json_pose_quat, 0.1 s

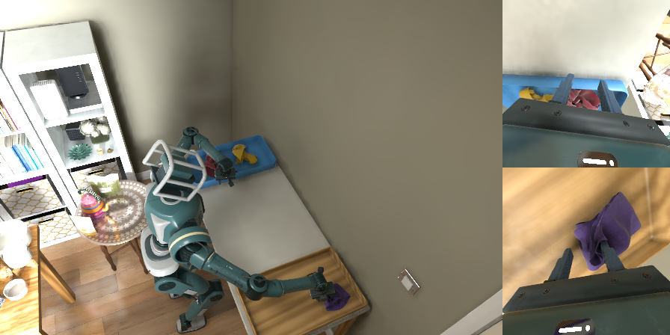R 608 -510 801, 32 -8 -95, 92 -24 33, 52. L 353 258 912, 4 25 -97, -99 17 0, 46. Base. Camera -39 -993 2451, 28 62 -73, 93 -36 4
{"right": {"position": [0.608, -0.510, 0.801], "rotation": [0.130, 0.780, 0.604, 0.102], "gripper": 0.052}, "left": {"position": [0.353, 0.258, 0.912], "rotation": [0.100, -0.639, 0.758, 0.083], "gripper": 0.046}, "base": [0.000, 0.000, 0.000]}

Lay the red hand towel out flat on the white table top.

{"right": {"position": [0.600, -0.507, 0.800], "rotation": [0.099, 0.784, 0.608, 0.076], "gripper": 0.056}}
